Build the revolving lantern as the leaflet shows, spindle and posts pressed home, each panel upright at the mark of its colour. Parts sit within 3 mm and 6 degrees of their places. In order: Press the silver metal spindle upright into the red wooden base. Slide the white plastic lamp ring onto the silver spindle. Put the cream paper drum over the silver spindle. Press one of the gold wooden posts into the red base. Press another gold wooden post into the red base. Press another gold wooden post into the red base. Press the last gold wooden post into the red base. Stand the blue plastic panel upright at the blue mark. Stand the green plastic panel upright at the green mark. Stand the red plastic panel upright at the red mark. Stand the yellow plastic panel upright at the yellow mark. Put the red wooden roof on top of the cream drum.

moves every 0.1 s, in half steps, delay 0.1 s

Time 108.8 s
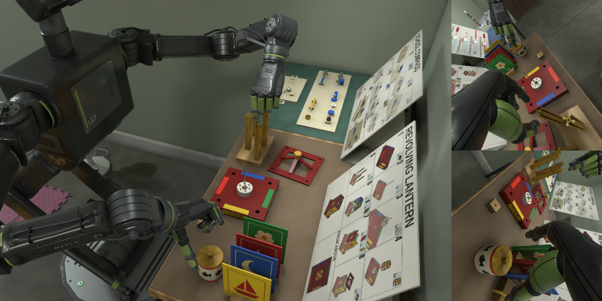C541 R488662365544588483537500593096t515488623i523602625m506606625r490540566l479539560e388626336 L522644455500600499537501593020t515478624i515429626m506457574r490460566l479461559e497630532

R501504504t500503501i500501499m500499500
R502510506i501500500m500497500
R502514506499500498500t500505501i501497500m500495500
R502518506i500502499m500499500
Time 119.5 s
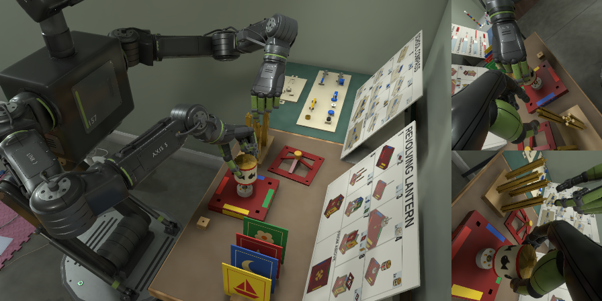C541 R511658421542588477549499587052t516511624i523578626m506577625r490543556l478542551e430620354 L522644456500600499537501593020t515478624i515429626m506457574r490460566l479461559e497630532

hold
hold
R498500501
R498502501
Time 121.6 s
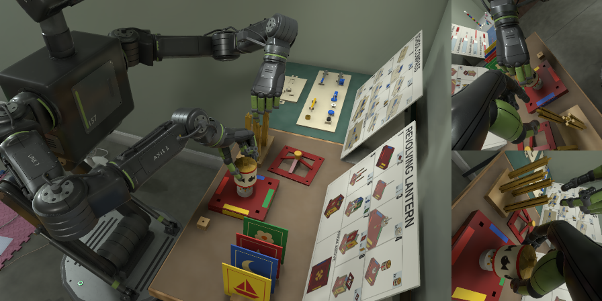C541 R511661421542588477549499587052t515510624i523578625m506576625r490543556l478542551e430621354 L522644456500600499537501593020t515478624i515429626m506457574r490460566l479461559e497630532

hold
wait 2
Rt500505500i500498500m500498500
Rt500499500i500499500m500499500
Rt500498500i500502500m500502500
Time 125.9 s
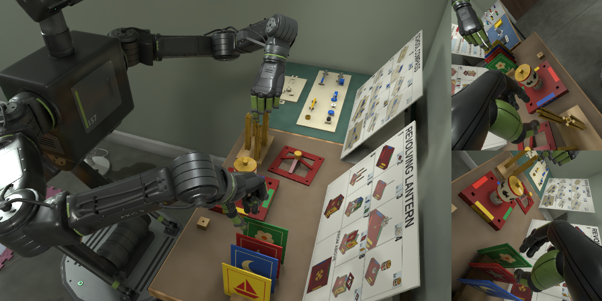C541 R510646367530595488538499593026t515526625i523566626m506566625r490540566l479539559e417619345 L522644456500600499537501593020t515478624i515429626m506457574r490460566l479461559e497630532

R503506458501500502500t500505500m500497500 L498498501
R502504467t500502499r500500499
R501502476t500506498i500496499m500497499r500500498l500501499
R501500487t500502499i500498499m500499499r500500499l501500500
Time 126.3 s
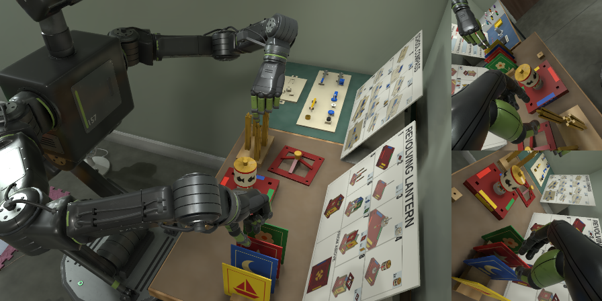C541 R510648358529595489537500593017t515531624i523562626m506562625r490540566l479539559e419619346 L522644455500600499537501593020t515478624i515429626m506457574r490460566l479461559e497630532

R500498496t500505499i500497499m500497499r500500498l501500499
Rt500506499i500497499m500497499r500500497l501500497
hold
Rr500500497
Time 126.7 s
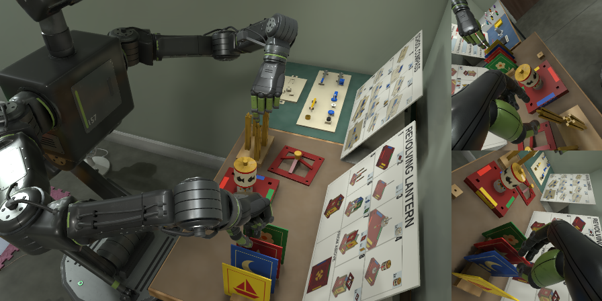C541 R511648357529595489537500593007t516537623i524558624m506559624r490540563l479539557e419619346 L522644455500600499537501593020t515478624i515429626m506457574r490460566l479461559e497630532

Rt499494502i500504501m500503501r500500502l500500502 L498500501t500499500
Rr500501503l500499502 L497502499
Rl500500502 L497506497t500497500i500504499
Rr500500502l500500502 L496510495t500493499i501509498m500500498r500499498l500500498
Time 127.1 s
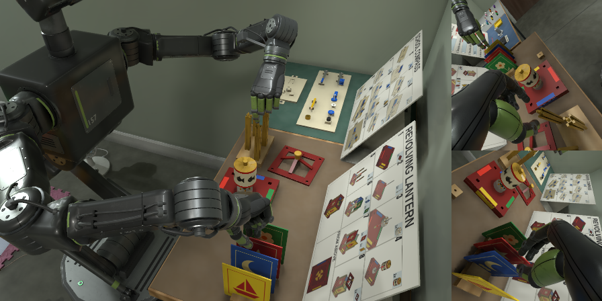C541 R511648357529595489537500593013t515533624i523561625m506561625r490540564l479539558e419619346 L521645455500600499537501593019t515477624i515429626m506457574r490460566l479461559e497630532

L495514498t500499500i500503499m500499500r500499500l501500500
L496518500t500496499i500505499m500500499r500500499l500500499
L498520501502500499500t500501501i500498501m500500501r500500501l500500501
L501520502t500496500i500503500m500500499r500500499l500500499
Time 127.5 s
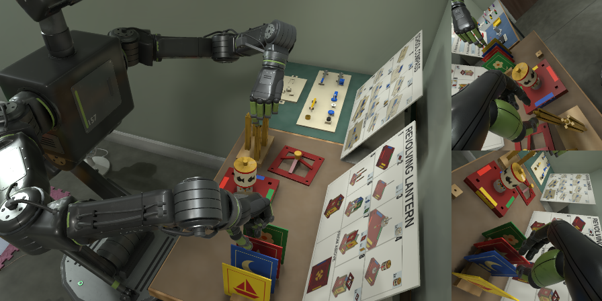C541 R511648357529595489537500593015t514532624i523562625m506561625r490540566l479539559e419619346 L521648454500600500537500593012t515473624i515435624m506457573r490460565l479461559e497632532

L499520503t500501501i500499501m500500501r500500501l500500501
L499522503t500495499i500505499m500500499r500500499l500500499
L499522503t500501500i500499500m500500501r500500501l500500501
L496518501
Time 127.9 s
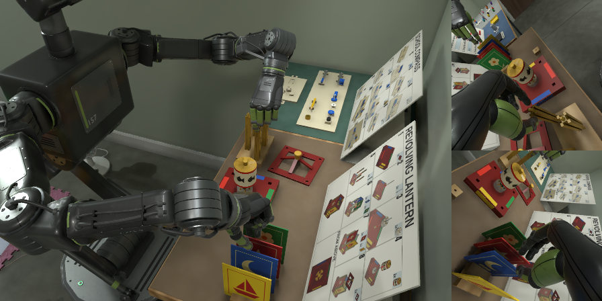C541 R511648357529595489537500593015t514532624i523562625m506561625r490540566l479539559e419619346 L521653455500600500537500593009t515471624i516437625m507457573r490460565l478461559e497635533

L496512501i499497501
L498508501
L498506501
hold
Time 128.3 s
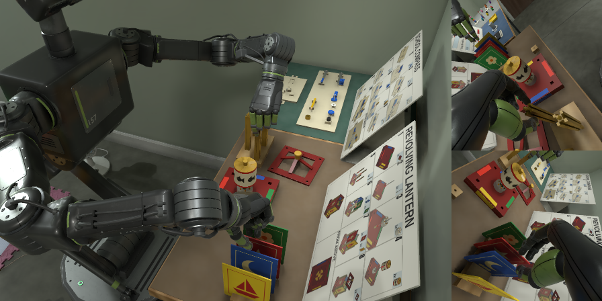C541 R511648357529595489537500593015t514532624i523562625m506561625r490540566l479539559e419619346 L521656455500600500537500593012t515472624i515434625m507457574r490460566l478461559e496637533

L499498503
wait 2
Lt500496500i501506500
hold
Lt500496500i501506500
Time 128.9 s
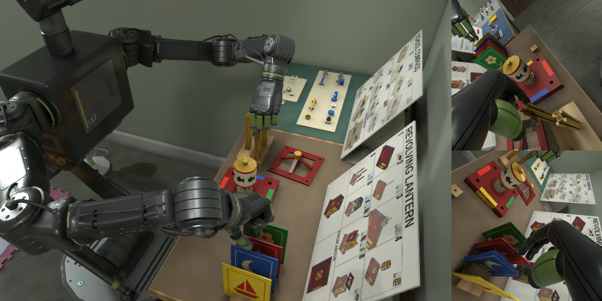C541 R511648357529595489537500593015t514532624i523562625m506561625r490540566l479539559e419619346 L521657455500600500537500593011t515472624i515435626m507457574r490460566l478461559e496637533

Lt500497500i501506500
Lt499497500i500506500
Lt499500500i500502499
Lt500495499i500505498m500500499l501500499
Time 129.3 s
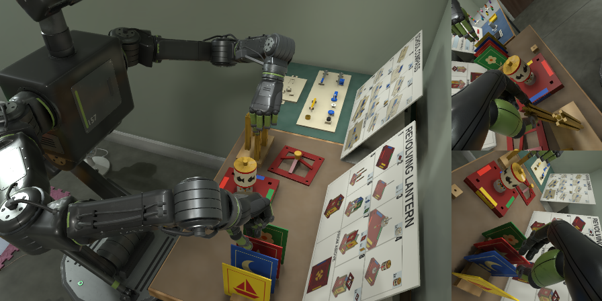C541 R511648357529595489537500593015t514532624i523562625m506561625r490540566l479539559e419619346 L521657455500600500537500593005t515468624i516441626m507457574r490460566l478461559e496637533

Lt502491497i502508496m500500497r500500497l501500497
Lt502488496i502510496
Lt501491497i501507497m500500497
Lt501491498i501508498m500500497r500500497l500500498
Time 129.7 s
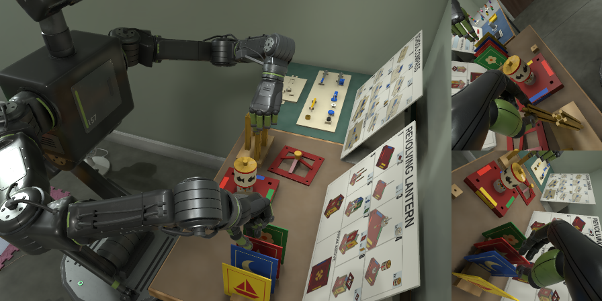C541 R511648357529595489537500593015t514532624i523562625m506561625r490540566l479539559e419619346 L521657455500600500537500593002t515467624i516443625m507457571r490460563l479461557e496637533

Lm500500497l500500498
Li501510497m500500497r500500497l501499498
Lt501490497m500500497r500500497l501499498
Lm500500497l500499498
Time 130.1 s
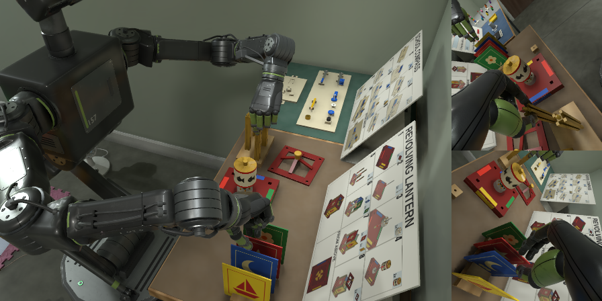C541 R511648357529595489537500593015t514532624i523562625m506561625r490540566l479539559e419619346 L521657455500600500537500593003t515467624i516442625m507456568r491460560l479461555e496637533

L498496501t502489497m500500497r499499497l500500498
Lm500500497l500500498
L497494499i502511496m500499498l500499498
L497492499
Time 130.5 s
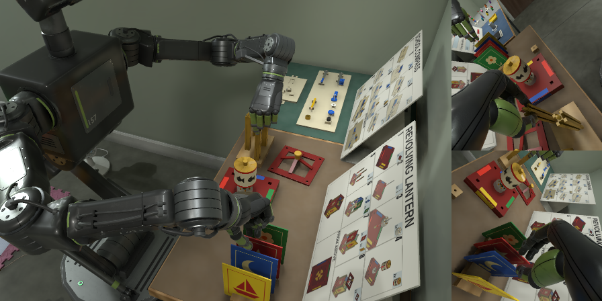C541 R511648357529595489537500593015t514532624i523562625m506561625r490540566l479539559e419619346 L521656455500600500537500593003t515467624i516442625m507456565r490459557l479460552e496637533

L498488501m500499499r500498499
L499486503
L499484503
L498482501
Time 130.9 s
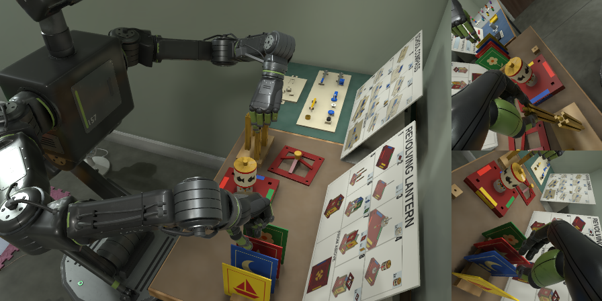C541 R511648357529595489537500593015t514532624i523562625m506561625r490540566l479539559e419619346 L521654454500600500537500593004t516468624i516443625m507455563r490458556l478459551e496636533

L498482501
L498482501
L498482501
L498482501
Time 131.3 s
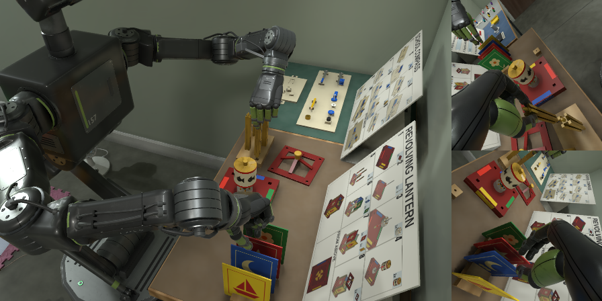C541 R511648357529595489537500593015t514532624i523562625m506561625r490540566l479539559e419619346 L521651454500600500537500593004t516468624i516443625m507455563r490457556l478459551e497634532

L498486501
hold
L497496503
hold
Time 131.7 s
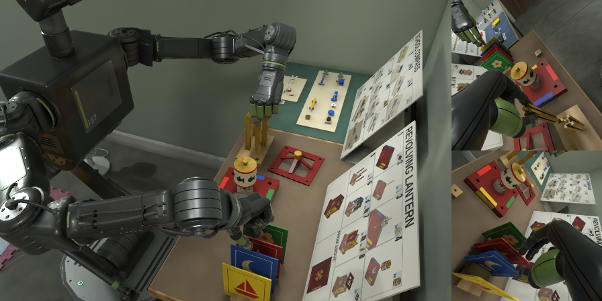C541 R511648357529595489537500593015t514532624i523562625m506561625r490540566l479539559e419619346 L521649454500600500537500593004t516468624i516443625m507455563r490457556l478459551e497633532

hold
L502498495
L506498489500502500500
L508498482
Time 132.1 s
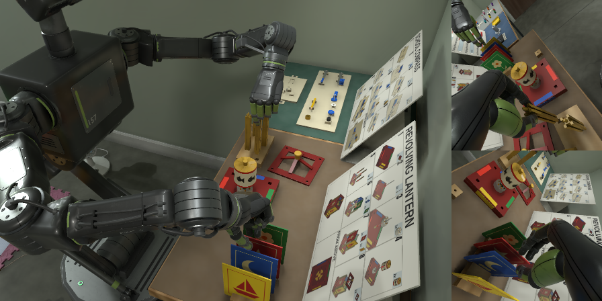C541 R511648357529595489537500593015t514532624i523562625m506561625r490540566l479539559e419619346 L521649454500600500537500593004t516468624i516443625m507455563r490457556l478459551e497633531

L511498478500502500500
L512498471
L515498466500502500500
L515496462
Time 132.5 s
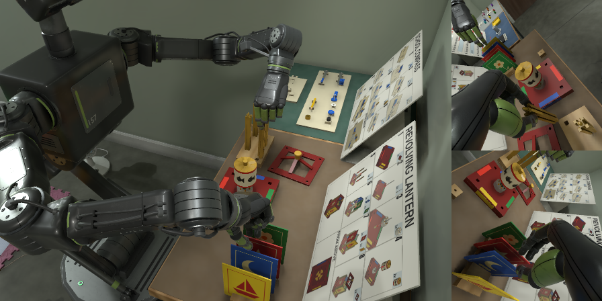C541 R511648357529595489537500593015t514532624i523562625m506561625r490540566l479539559e419619346 L524649449500600500539500592004t516468624i516443625m507455563r490457556l478459551e498632525

L513496463499502498500t501488496i501510497
L509498462499502498500
L507500463
L506498465499502498500
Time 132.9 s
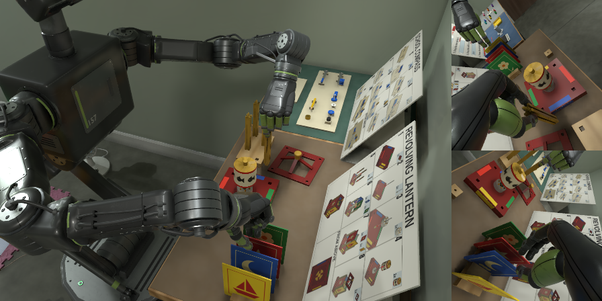C541 R511648357529595489537500593015t514532624i523562625m506561625r490540566l479539559e419619346 L527649441500600500540500592003t515467624i516442626m507455563r490457556l478459551e499629516

L506498465
L505498464
L502496462
L498496462
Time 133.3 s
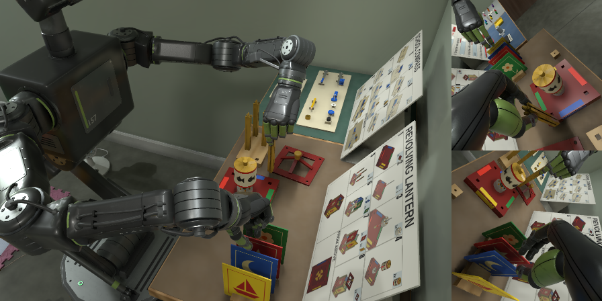C541 R511648357529595489537500593015t514532624i523562625m506561625r490540566l479539559e419619346 L528649432500600500541500591003t516466624i516441626m507455563r490457556l478459551e499627507

L496498463
R499498503 L496500463
L496498463
L492496462
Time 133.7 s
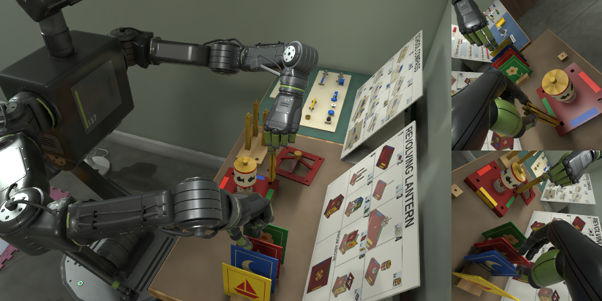C541 R511648357529595489537500593015t514532624i523562625m506561625r490540566l479539559e419619346 L528649424500600500541500591003t516466624i516441626m507455563r490457556l478459551e497625499

L488494464
L486496465
L485496467
L482498471
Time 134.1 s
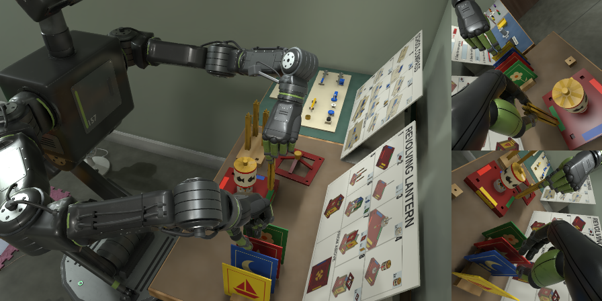C541 R511648357529595489537500593015t514532624i523562625m506561625r490540566l479539559e419619346 L526648415500600500541500591003t516466624i516441626m507455563r490457556l478459551e495623491

Re505500502 L480500471e492492480
L476506473
L474508474t501490497i502512496
L476506477
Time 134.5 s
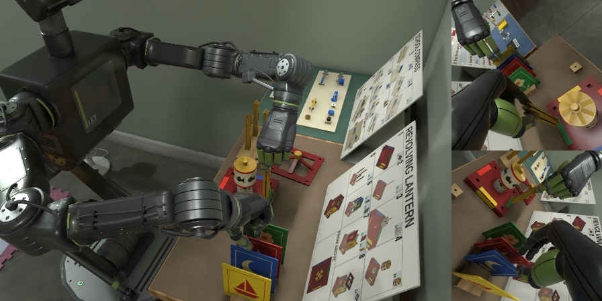C541 R511648357529595489537500593015t514532624i523562625m506561625r490540566l479539559e419619346 L522649408501600500541499591003t516466624i516441626m507455563r490457556l478459551e494622487

L481502480
L487500484
L489500489
hold
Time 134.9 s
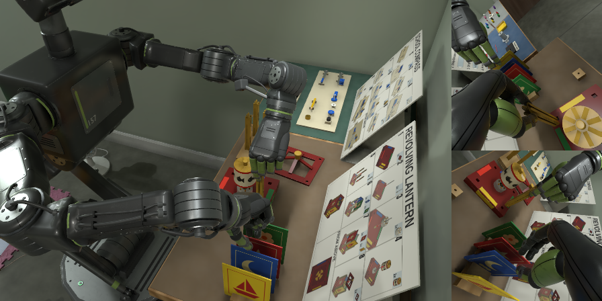C541 R511648357529595489537500593015t514532624i523562625m506561625r490540566l479539559e419619346 L518650403500600500541500591003t516466624i516441626m507455563r490457556l478459551e492623484

hold
hold
hold
hold
L497498503498500501500
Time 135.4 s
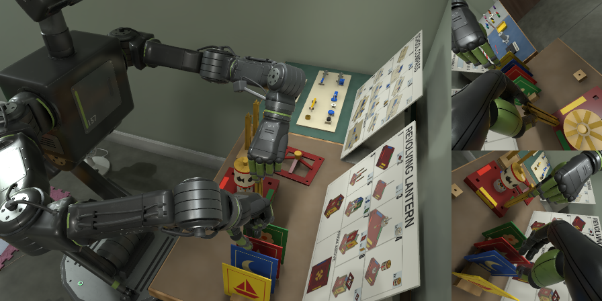C541 R511648357529595489537500593015t514532624i523562625m506561625r490540566l479539559e419619346 L518650402500600500541500591003t516466624i516441626m507455563r490457556l478459551e492623483

L498498505497502503500
L499500507
L500500504496502501500
L500500504
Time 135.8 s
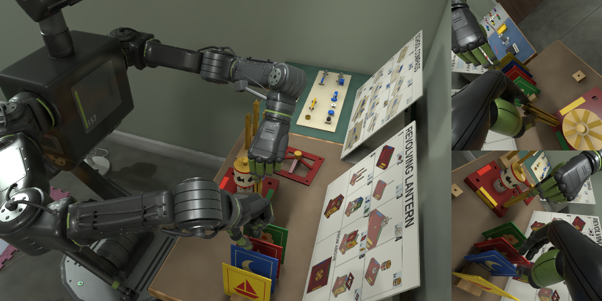C541 R511648357529595489537500593015t514532624i523562625m506561625r490540566l479539559e419619346 L518651403499600499542501591003t516466624i516441626m507455563r490457556l478459551e492623484

L500500504496500501500
L500500504494502502500
L500500504494502502500
L499500503
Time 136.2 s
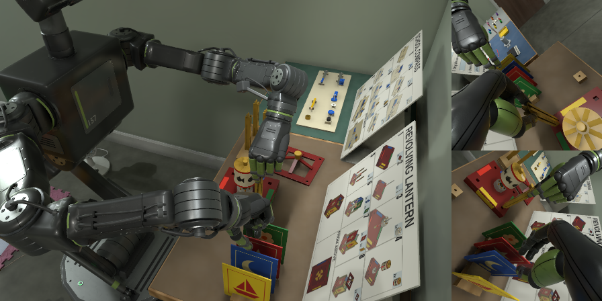C541 R511648357529595489537500593015t514532624i523562625m506561625r490540566l479539559e419619346 L518651403498600495543505590003t516466624i516441626m507455563r490457556l478459551e493625485

L499500503499500503500
hold
hold
hold
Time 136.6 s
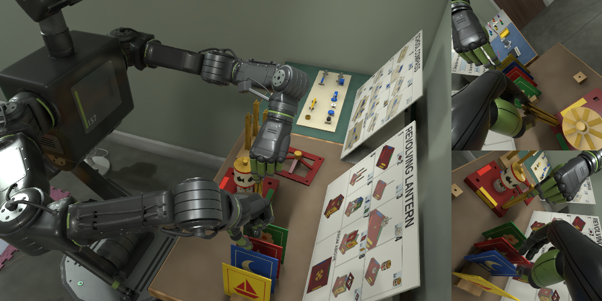C541 R511648357529595489537500593015t514532624i523562625m506561625r490540566l479539559e419619346 L518652403496600495543506590003t516466624i516441626m507455563r490457556l478459551e493625485

L499500503
hold
L499502503
hold
hold
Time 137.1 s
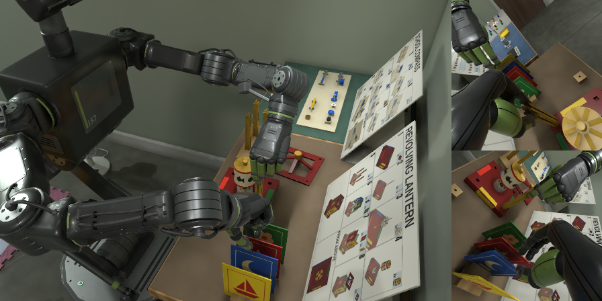C541 R511648357529595489537500593015t514532624i523562625m506561625r490540566l479539559e419619346 L518652403496600495543506590003t516466624i516441626m507455563r490457556l478459551e493626485

L497498503t500491497
hold
hold
L498500501
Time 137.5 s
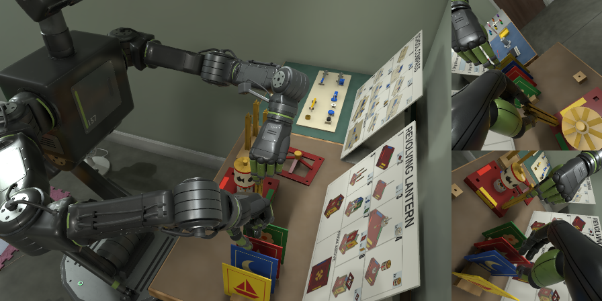C541 R511648357529595489537500593015t514532624i523562625m506561625r490540566l479539559e419619346 L518652403496600495543506590004t515467624i516442626m507455563r490457556l478459551e493626485

hold
L498500501
L499502503
L499502503
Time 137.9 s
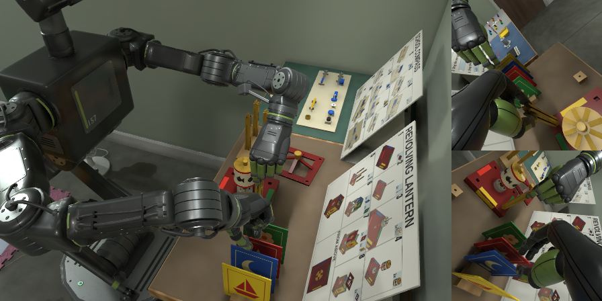C541 R511648357529595489537500593015t514532624i523562625m506561625r490540566l479539559e419619346 L518653402496600495543506590004t515467624i516442626m507455563r490457556l478459551e493626485

L499502503
hold
L499500503
hold
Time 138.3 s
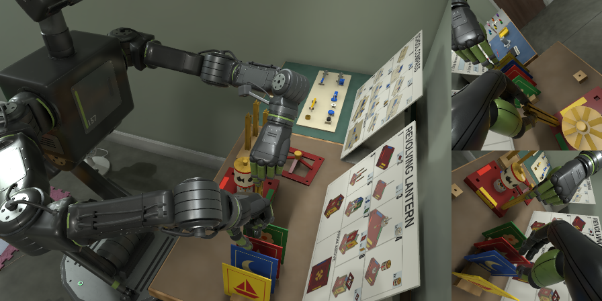C541 R511648357529595489537500593015t514532624i523562625m506561625r490540566l479539559e419619346 L519654402496600495543506590004t515467624i516442626m507455563r490457556l478459551e493626485

hold
L498500505
hold
L498502505
L497502503497498499500
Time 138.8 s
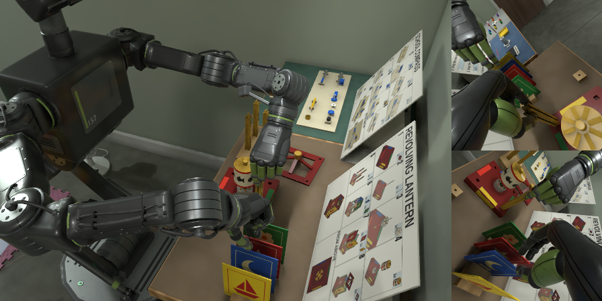C541 R511648357529595489537500593015t514532624i523562625m506561625r490540566l479539559e419619346 L519654403496600495543506590004t515467624i516442626m507455563r490457556l478459551e493627485

L497502503
L497502503
L497502503t502490497
L497502503
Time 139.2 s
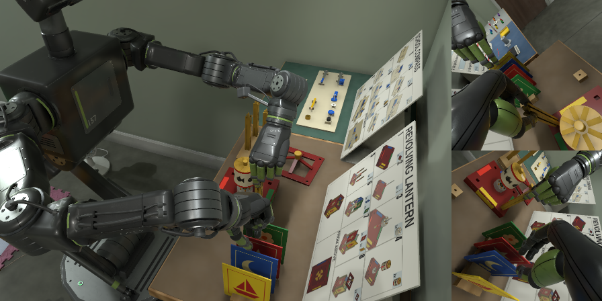C541 R511648357529595489537500593015t514532624i523562625m506561625r490540566l479539559e419619346 L518655403497600494542507591003t515467624i516442626m507455563r490457556l478459551e493628486

hold
hold
L500502504t502488496i502513495
L498504505t502482494i503518492
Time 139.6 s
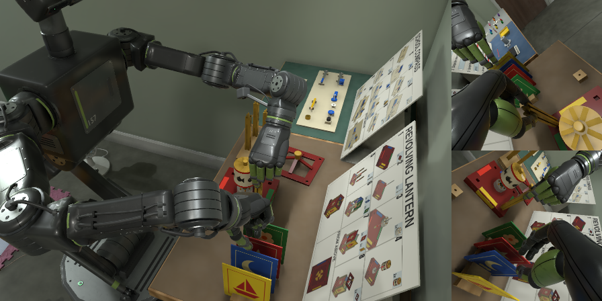C541 R511648357529595489537500593015t514532624i523562625m506561625r490540566l479539559e419619346 L518655403497600494542507590003t515467624i516443626m507455563r490457556l478459551e493628486

L497506503t502481494
L499506503i503519492
L499506503
L497508503
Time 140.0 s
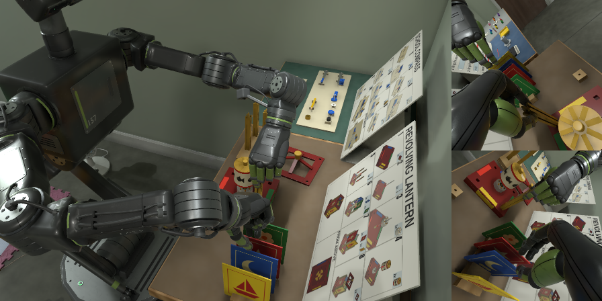C541 R511648357529595489537500593015t514532624i523562625m506561625r490540566l479539559e419619346 L518656403497600493542507590003t515467624i516443625m507455563r490457556l478459551e493629486

L499510503
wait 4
L500502504
L500500504
L499498503
L497496503
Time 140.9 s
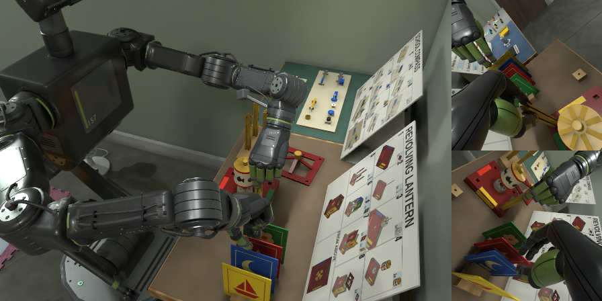C541 R511648357529595489537500593015t514532624i523562625m506561625r490540566l479539559e419619346 L518656403497600494542507591003t516467624i516443625m507455563r490457556l478459551e493629486

L497494503500498500500
L499492503
L497490503500500500500
hold
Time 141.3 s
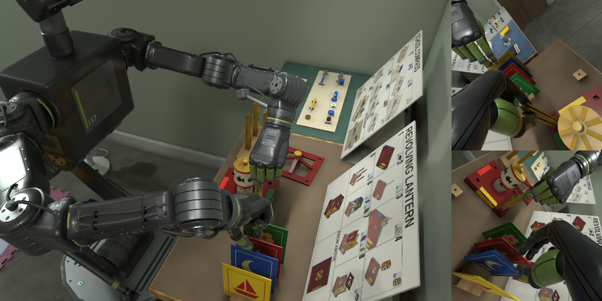C541 R511648357529595489537500593015t514532624i523562625m506561625r490540566l479539559e419619346 L518656403497600494541507591003t516467624i516443625m507455563r490457556l478459551e493629487

hold
L499494503
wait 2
L499498503
L499500503t500485495i502514495
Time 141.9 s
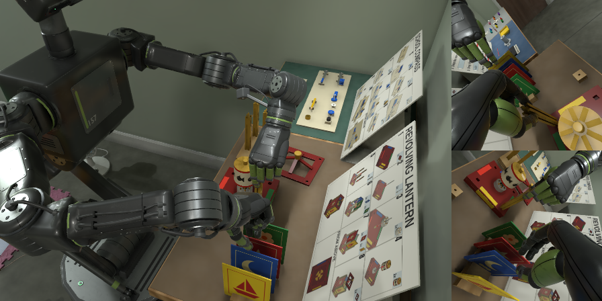C541 R511648357529595489537500593015t514532624i523562625m506561625r490540566l479539559e419619346 L518656403497600494541507591003t516467624i516443625m507455563r490457556l478459551e493629487

Lt500495499i501505499
Lt500501500i500499500
Lt500504500i500497500
Lt500505500i499496499
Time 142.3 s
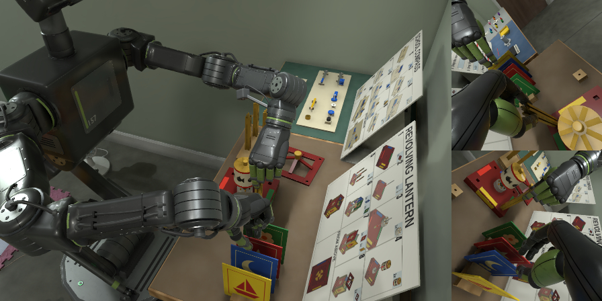C541 R511648357529595489537500593015t514532624i523562625m506561625r490540566l479539559e419619346 L518656403497600494541507591005t516468624i516441626m507455563r490457556l478459551e493629487

Lt499507500i499492499m500502503r500500503l500500503
Lt499503500i499493500m500502505r500501504l500501503
Lm499501508r500502507l501502506
Ll500501504
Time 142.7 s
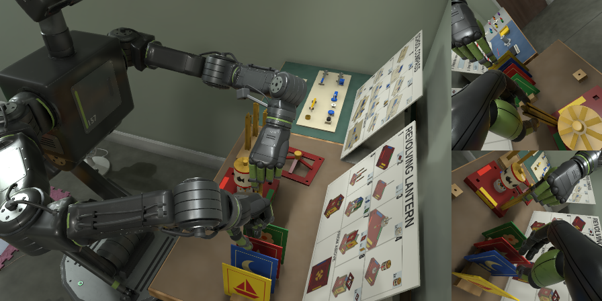C541 R511648357529595489537500593015t514532624i523562625m506561625r490540566l479539559e419619346 L518656403497600494541507591014t515474624i515434625m507457567r490458559l478459554e493629486

Lm500500503r500499503l500500503
Li500501500m500500502r500500502l500500502
Lm500500502r500500502
Lm500500502r500501503
Lm500500502r500501501l500500501
L497490503502498499500r500501501
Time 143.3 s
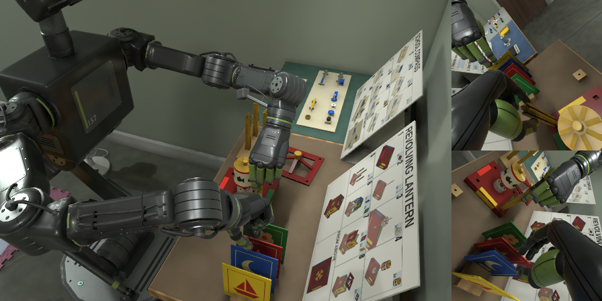C541 R511648357529595489537500593015t514532624i523562625m506561625r490540566l479539559e419619346 L518656403497600494541507591014t515474624i515433625m506457572r490459565l478460558e493629486

L496480501504498499500t500501500i500499500m500499502
L496470501506496498500
L496464501507494497500t500502500i500498500l501501501
L497464503505496496500i500499500
